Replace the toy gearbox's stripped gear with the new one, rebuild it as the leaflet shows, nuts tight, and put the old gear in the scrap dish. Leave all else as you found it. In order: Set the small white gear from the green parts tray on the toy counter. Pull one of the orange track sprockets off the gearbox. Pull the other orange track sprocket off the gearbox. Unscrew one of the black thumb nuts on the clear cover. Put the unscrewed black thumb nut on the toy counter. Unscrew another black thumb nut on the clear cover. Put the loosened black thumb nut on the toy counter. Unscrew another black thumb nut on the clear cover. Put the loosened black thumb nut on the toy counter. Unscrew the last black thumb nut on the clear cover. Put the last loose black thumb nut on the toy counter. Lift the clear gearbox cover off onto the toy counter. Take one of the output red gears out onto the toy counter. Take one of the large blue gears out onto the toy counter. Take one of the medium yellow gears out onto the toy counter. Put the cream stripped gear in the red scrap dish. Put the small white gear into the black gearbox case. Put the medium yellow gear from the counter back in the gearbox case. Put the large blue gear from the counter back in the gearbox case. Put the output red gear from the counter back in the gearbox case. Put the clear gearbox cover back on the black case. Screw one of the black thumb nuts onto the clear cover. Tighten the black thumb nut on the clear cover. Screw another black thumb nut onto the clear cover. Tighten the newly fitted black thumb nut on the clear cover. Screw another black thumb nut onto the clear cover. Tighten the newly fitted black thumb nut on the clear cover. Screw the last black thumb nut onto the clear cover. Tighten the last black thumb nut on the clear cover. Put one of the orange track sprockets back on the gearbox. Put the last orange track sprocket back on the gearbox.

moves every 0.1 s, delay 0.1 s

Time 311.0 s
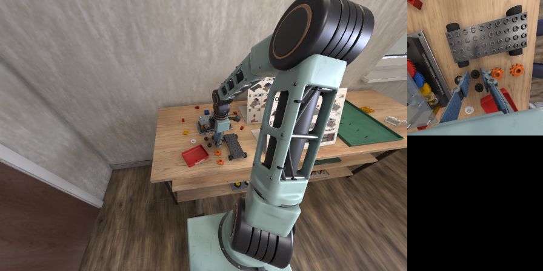C548 R517642369502600498525498403033e536513310 E492548

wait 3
R499497500
R499493500
R500486500
R501480501
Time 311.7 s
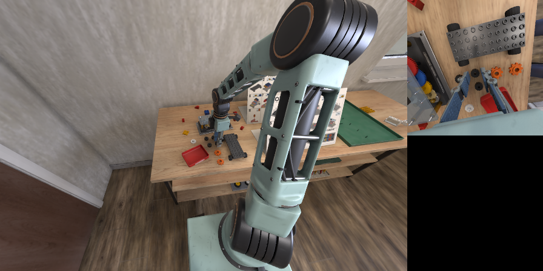C548 R517640369502600498525498403033e536512309 E492548

R501473504
R500469510
R499469518
R499474523
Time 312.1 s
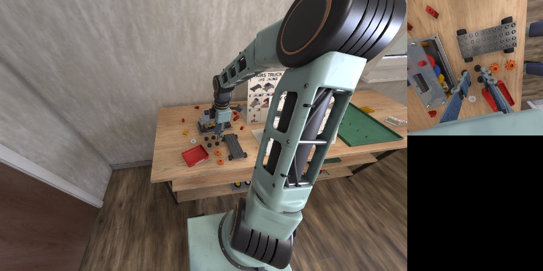C548 R517627372502600499525498403033e536509304 E492548

R499485517
hold
hold
hold
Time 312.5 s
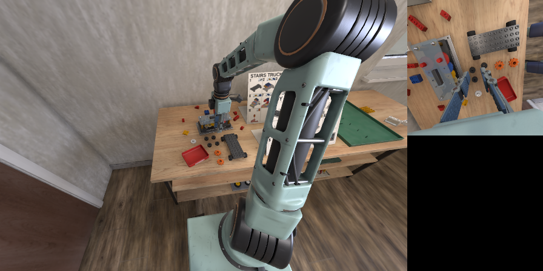C548 R516622378502600498525498403033e536510305 E492548

R499493515500500500487
R498487531
R497491539
R497497539
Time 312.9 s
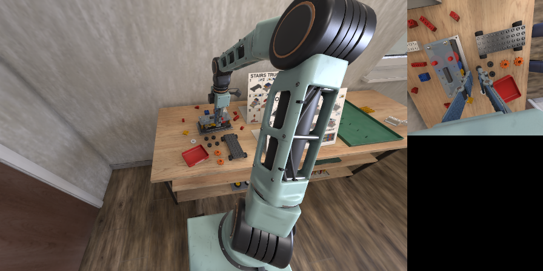C548 R516618387502600498525498403020e536512309 E492548

R496499538
R496500535
R497502528
R498505519
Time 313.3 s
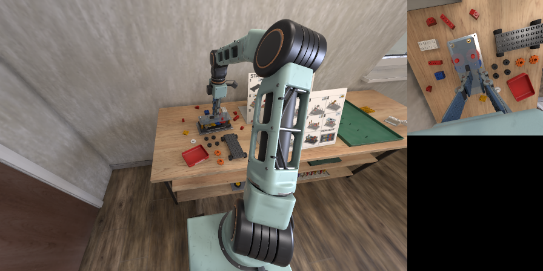C548 R514618402502600497525497403020e535522322 E492548

R499506510
R499506503
R500504500
hold
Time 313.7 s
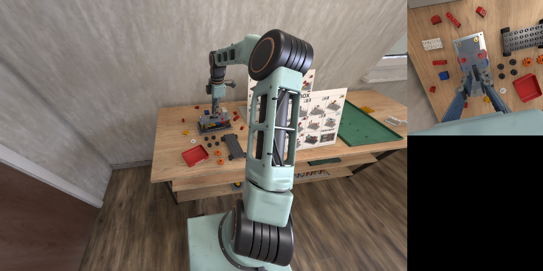C548 R514620406502600498525497403020e535526326 E492548

hold
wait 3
R500501500
R500504500
R500506500
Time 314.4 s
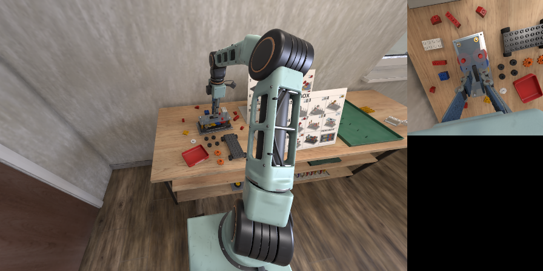C548 R514621406502600498525498403020e535526326 E492548

R501506499
R501505499
R501503499
R500503500
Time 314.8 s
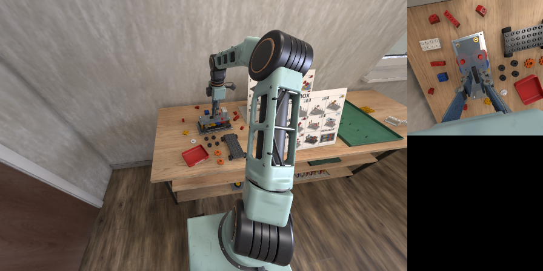C548 R514623406502600498525498403020e535526327 E492548

hold
hold
hold
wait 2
R500500500500500500480
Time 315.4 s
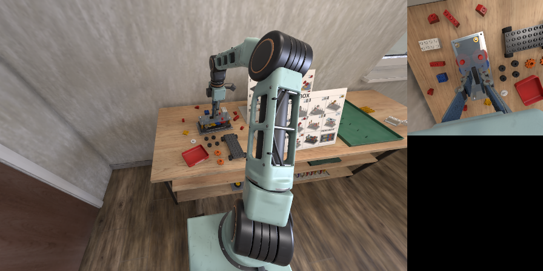C548 R514624406502600498525498403020e535526327 E492548

hold
hold
hold
hold
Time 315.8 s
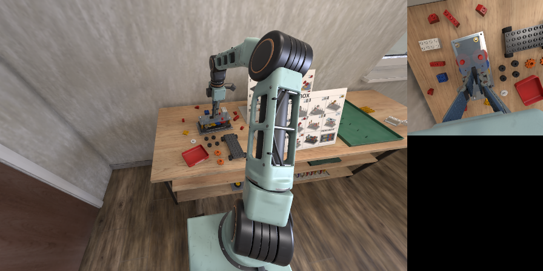C548 R514624406502600498525498403011e535526327 E492548

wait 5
R500499500
R500498500
R499496500
R499494499
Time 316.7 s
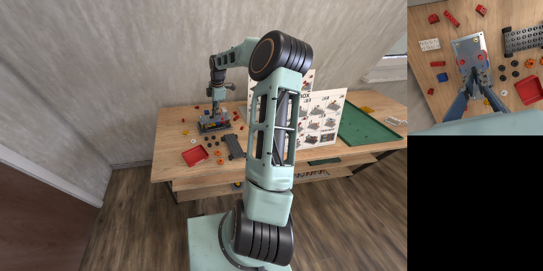C548 R514623406502600498525498403011e535526327 E492548

R500494499
R500494499
R500493500
R500493500
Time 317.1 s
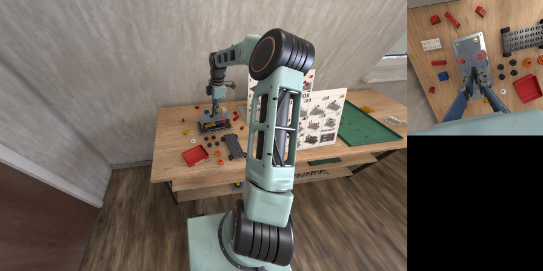C548 R514621406502600498525498403011e535525326 E492548

R500494500
R501495500
R501496500
R501497500
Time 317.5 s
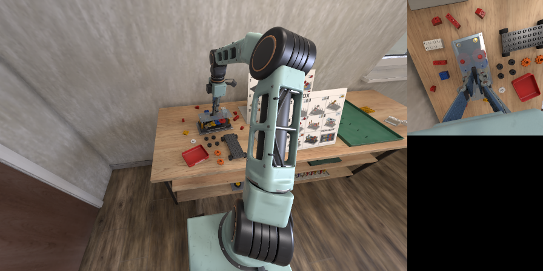C548 R514618406502600498525498403011e535525325 E492548

hold
hold
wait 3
R497498500500501500500
R494496500500503500500
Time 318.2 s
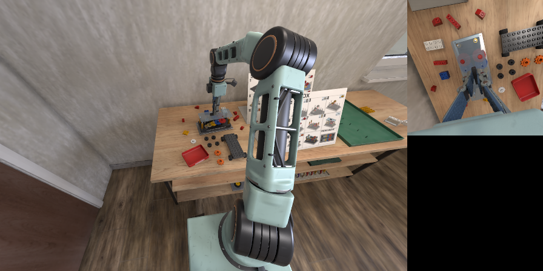C548 R514618406502600498525498403011e535525325 E492548

R491493499501506500500
R487490498501509500500
R481487498500512500500
R477485498499514500500
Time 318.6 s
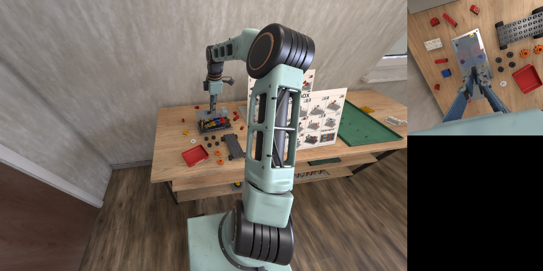C548 R509614405502600499514499401011e532523324 E492548

R476487497499515500500
R476490498500516500500
R476495499500517500500
R476499500500517500500
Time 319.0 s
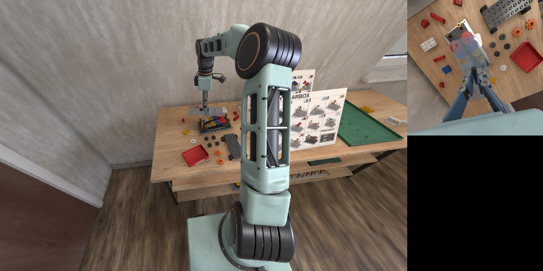C548 R498609404502600498490498401011e526523324 E492548

R477501500500516500500
R478501500500516500500
R479502499500517501500
R479502499501517501500
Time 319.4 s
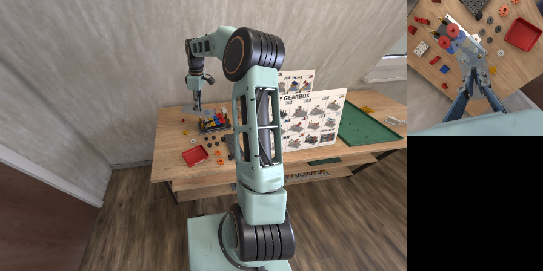C548 R488609404501600497465498406011e520524325 E492548

R480501500501516500500
R479501500500516500500
R479502500500516500500
R479502501500516500500
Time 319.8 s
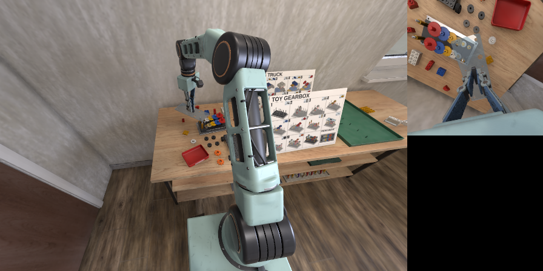C548 R479610404500600497442498419011e514526326 E492548

R479503500500517500500
R478504500500517500500
R477504500500516500500
R477505500500516500500
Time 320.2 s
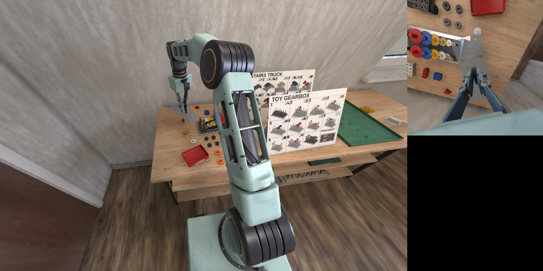C548 R469612404500600497423498436011e508529328 E492548

R475505500501517501500
R473507501501517501500
R470511500500516500500
R468517499500515500500
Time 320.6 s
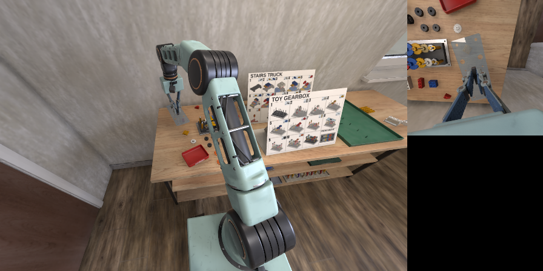C548 R457615404499600498409498458011e501533329 E492548

R471523499500513500500
R477527500501509500500
R488527500501505501500
R497522499
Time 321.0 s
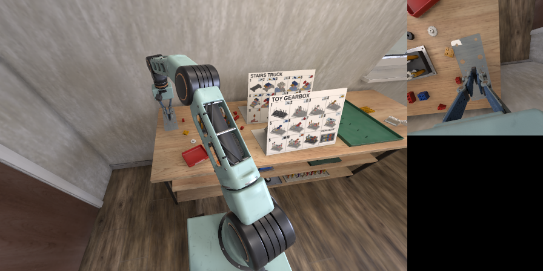C548 R445625404499600498403499474011e492541331 E492548

R500516499
R500511499
R500505499e502504503
R501503500
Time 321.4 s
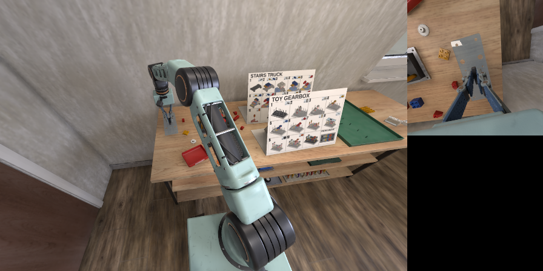C548 R445632403498600498403498475011e492543332 E492548

R501503501
R500503501
R499504500
R499504500
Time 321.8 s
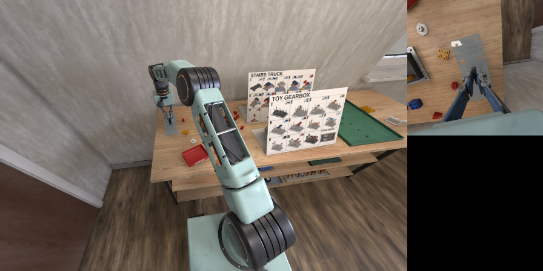C548 R445633404498600498403498475011e492543333 E492548

R500503500
R501502500
hold
hold
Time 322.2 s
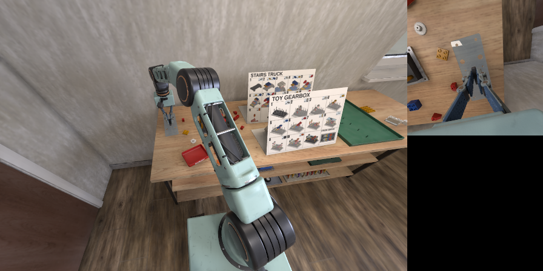C548 R445634404498600498403498475011e492544333 E492548

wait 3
R500501500
R500503500
R499505500499500499500
R499506500
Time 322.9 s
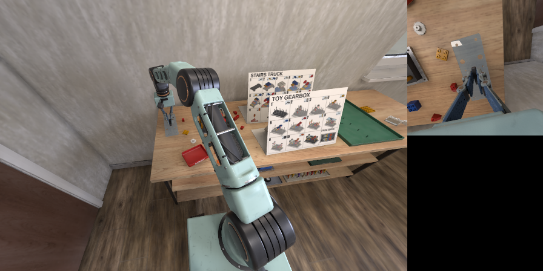C548 R445635404498600498403498475011e492544333 E492548

R500507500500500500500
R500507500
R500507500
R500506500
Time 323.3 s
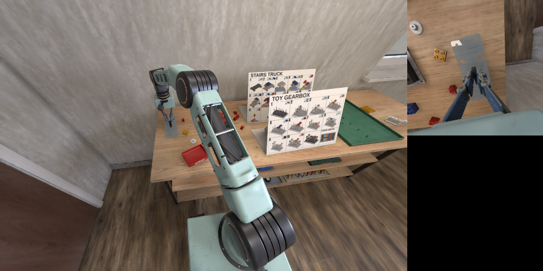C548 R445638404499600498403498475011e491546334 E492548

R500504500
R500503500
hold
hold
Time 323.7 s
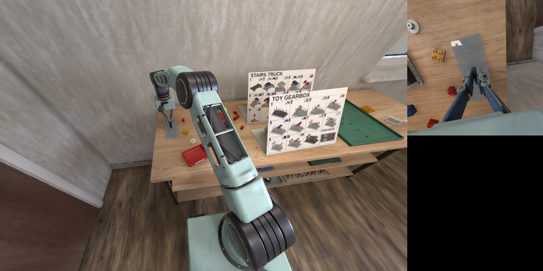C548 R445640404499600498403498475011e491547334 E492548

hold
R500500499500500500514
R500500499500500500511
hold
hold
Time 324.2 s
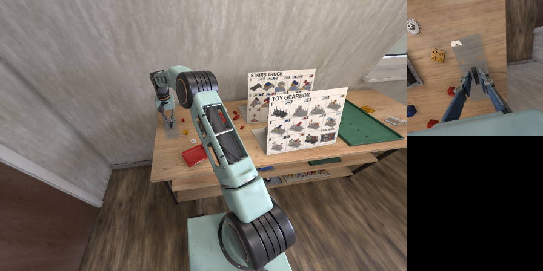C548 R445640403499600498403498475022e491546334 E492548

hold
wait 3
R500497500
R500493500500501500500
R500485501500502500500
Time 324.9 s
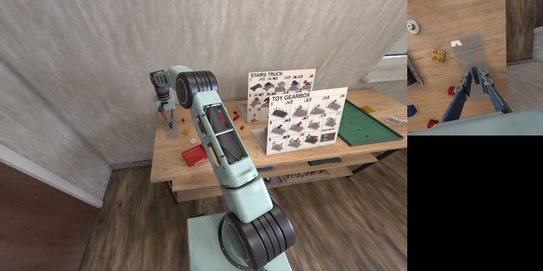C548 R445640403499600498403498475022e491546334 E492548

R501479501500504500500
R504475500500508500500
R509474499500513500500
R515476499500516500500
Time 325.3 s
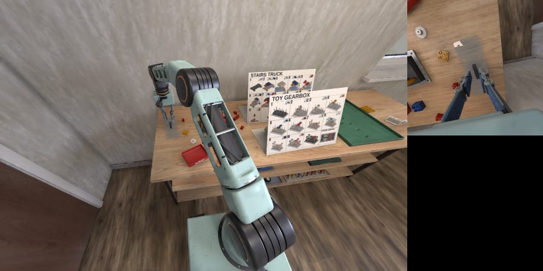C548 R446631404498600498402498482022e492543333 E492548

R521480499500516500500
R523484499500516500500
R525487498499517500500
R526490498499517500500
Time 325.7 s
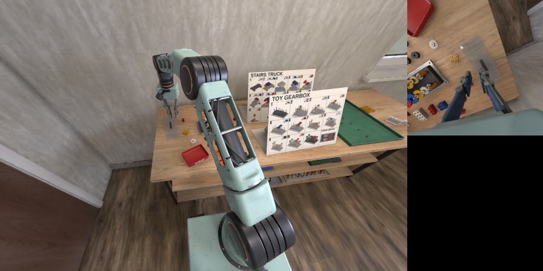C548 R454622403498600499400498506022e496535329 E492548

R527491499500517499500
R528491498500517499500
R528492497500517500500
R528494498500517500500
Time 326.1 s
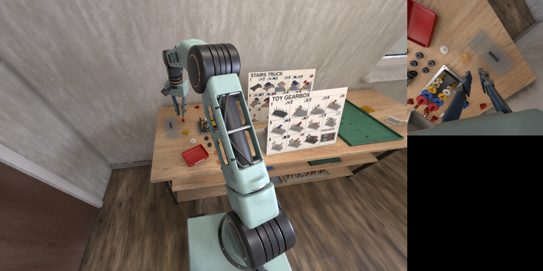C548 R465618402498600499405498532022e502529325 E492548

R527496497499517500500
R528497497499517500500
R529496498500517500500
R529497498500517500500
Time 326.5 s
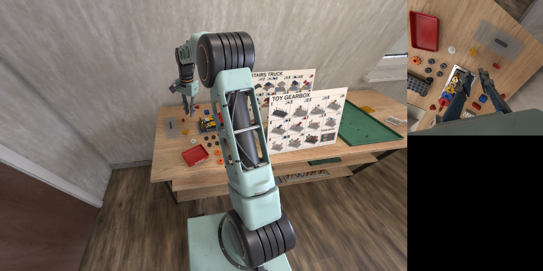C548 R478615401497600500417498556022e506524322 E492548

R530498498500516499500
R532498497500516499500
R533497497500517500500
R535498499499517500500
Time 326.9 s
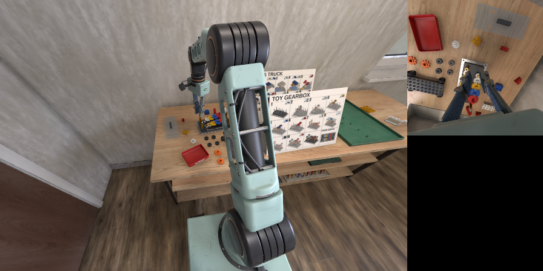C548 R491614401498600501434498575022e511520319 E492548

R535499500499517500500
R536500501500517500500
R538499502500516500500
R538501503500514499500
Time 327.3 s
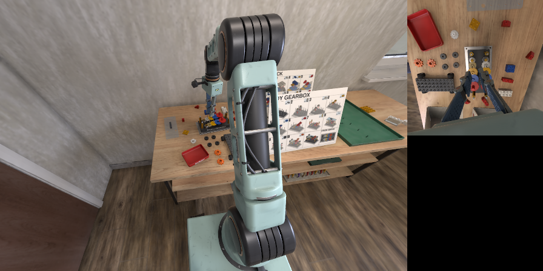C548 R507614401497600501456498590022e515518317 E492548

R534503505500511499500
R525506504500508500500
R516510503500505500500
R508511502
